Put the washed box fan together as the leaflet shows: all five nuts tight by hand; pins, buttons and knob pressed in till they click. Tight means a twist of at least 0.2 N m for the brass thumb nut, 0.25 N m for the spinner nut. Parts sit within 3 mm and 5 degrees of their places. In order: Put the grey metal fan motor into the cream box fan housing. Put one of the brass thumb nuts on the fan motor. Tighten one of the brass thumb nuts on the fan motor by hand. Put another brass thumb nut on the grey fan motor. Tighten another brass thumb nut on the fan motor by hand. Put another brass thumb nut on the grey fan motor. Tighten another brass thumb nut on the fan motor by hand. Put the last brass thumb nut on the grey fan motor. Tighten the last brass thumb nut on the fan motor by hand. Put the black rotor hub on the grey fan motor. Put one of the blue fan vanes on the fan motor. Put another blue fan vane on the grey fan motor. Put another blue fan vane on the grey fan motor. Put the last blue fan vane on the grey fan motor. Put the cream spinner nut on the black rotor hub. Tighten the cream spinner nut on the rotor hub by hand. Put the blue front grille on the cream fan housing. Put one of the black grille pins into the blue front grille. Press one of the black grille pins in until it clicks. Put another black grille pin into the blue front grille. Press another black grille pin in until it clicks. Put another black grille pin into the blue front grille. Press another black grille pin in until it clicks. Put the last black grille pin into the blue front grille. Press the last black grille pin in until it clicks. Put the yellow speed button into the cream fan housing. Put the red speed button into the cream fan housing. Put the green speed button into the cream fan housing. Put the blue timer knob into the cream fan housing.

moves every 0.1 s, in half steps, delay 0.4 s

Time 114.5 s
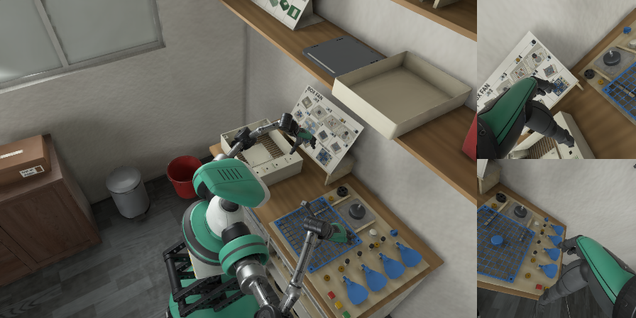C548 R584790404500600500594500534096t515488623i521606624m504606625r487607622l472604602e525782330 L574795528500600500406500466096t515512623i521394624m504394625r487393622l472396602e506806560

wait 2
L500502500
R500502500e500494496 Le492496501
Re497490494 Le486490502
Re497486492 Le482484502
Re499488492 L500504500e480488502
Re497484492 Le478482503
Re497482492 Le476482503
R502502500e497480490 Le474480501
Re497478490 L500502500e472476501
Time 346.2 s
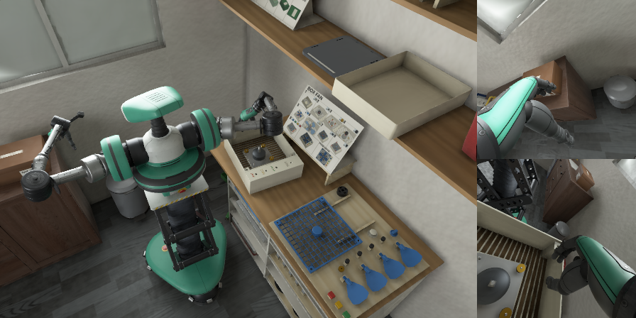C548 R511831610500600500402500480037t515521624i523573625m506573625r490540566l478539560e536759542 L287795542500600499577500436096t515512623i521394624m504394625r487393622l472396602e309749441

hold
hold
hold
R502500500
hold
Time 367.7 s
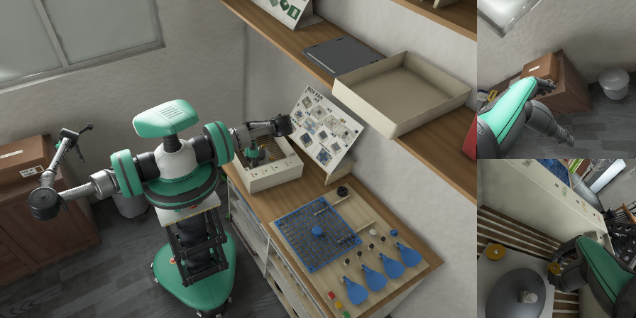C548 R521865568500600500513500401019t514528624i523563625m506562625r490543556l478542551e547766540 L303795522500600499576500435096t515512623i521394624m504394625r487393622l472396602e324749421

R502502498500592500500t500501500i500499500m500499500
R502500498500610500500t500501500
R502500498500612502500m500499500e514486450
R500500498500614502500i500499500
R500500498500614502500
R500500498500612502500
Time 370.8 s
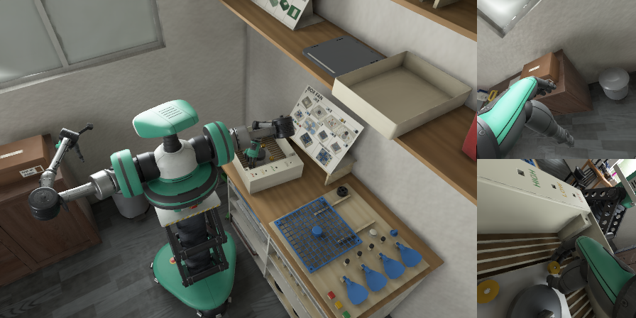C548 R520865568500600500483500401027t515526624i524568625m506568625r490540566l479540559e548765537 L303795522500600499576500435096t515512623i521394624m504394625r487393622l472396602e324750421

R500500500500510500500t500501500i500499500m500499500
R500500500500548500500t501514497i499495498m500495498r500500499l500500499
R500500500500588500500t502525492i498490496m499490495r500500497l500500497
R500500500498608500500t503529489i498486495m499487494e513488460
R500498500500612502500r500500497l501500498
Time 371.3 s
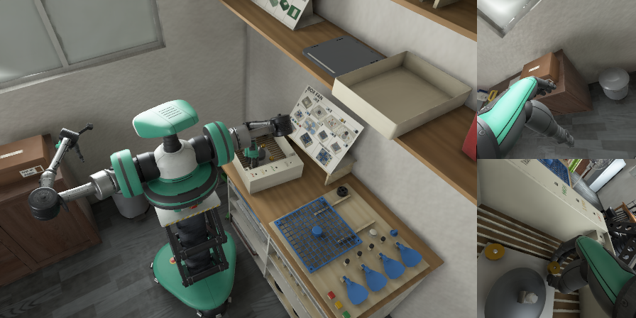C548 R520865568500600500509500400023t515526624i524564625m506563625r490540566l479540559e547765540 L303795522500600499576500435096t515512623i521394624m504394625r487393622l472396602e324750421

R500498498500612502500t504528489m499486494r500500497l501501498
R500498498500612502500r500500497l500500498
R500498498500612502500r500500497l500500498e511480422
R500498498500612500500
R500498498500612500500r500501497l500501498
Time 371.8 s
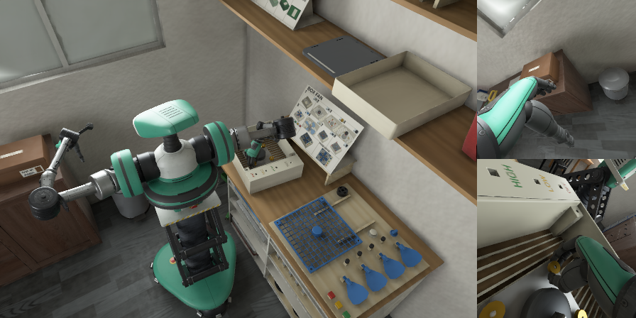C548 R521866568501600499419500442018t515530623i524562624m505563624r490540561l479540555e550762530 L303794522500600499576500435096t515512623i521394624m504394625r487393622l472396602e324750421

R500498498502602502500t503521493i498490497m501490496r500501498
R500496498502562502500t501507498i499496499m500496499r500500501l500499500
R498498500502514500500t500499500i500501500m499500500l500499501
R498498500502456500500t500499500m499500500
R498498500500410500500t500499500i500502500m500501500
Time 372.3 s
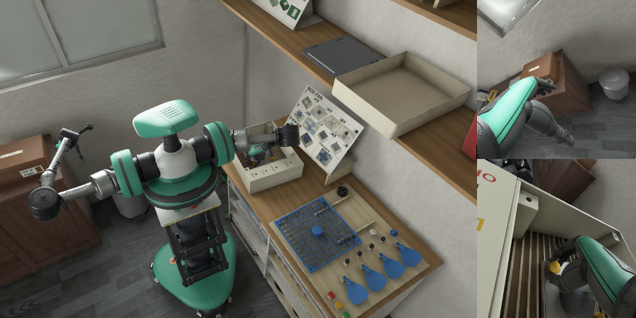C548 R521866568501600499404501528018t515530623i524563625m505563625r491541558l479541553e552756510 L303795522500600499576500435096t515512623i521394624m504394625r487393622l472396602e324749421

R500500502500390500500t500499500i500502500m500503500
R500500502500386500500t500497500i500503500m500504500
R498500500500386498500
R498500498500388498500m501502500r500500502l500500502
R500500500500388498500i500501500m501502500
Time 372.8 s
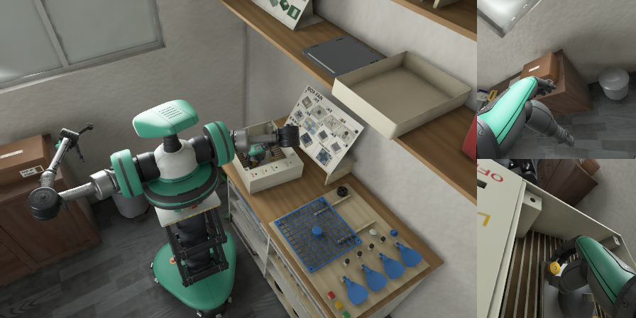C548 R521866568500600500401500485023t515527624i524566625m505565625r491540559l478540554e552759518 L303795522500600499576500435096t515512623i521394624m504394625r487393622l472396602e324749421

R500500500500386498500i500501501m502500500r499500506l501499506
R498500500500386498500t501504500i500499500m501497499r499500504l501499504
R498500500498394498500t500501500i500499500m501498500r500500504l500500503
R500500500498434498500t500503500i500495500m500496500
Rt500503500m500496500
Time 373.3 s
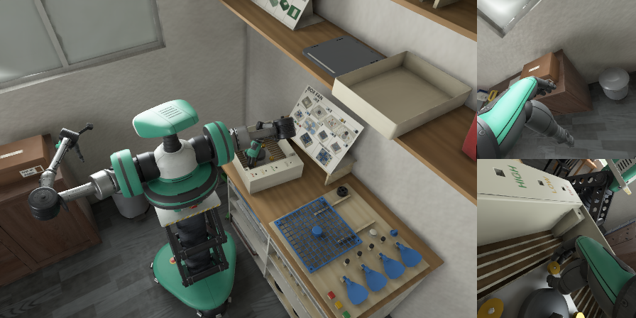C548 R520865568500600501463501407029t515524624i524568625m506569625r490540563l479539557e549764535 L303795522500600499576500435096t515512623i521394624m504394625r487393622l472396602e324749421

R500500500500498498500i500495500m500495500
R500500500500510498500t500500501i500498499m500499500
R500500500500548500500t501511497i499493498m500495498r500501498l501500499
R500500502500588500500t502523492i498489496m499491495r500500497l501500497
R500500500500606500500t504529488i498486495m499488494r500500497e513490460
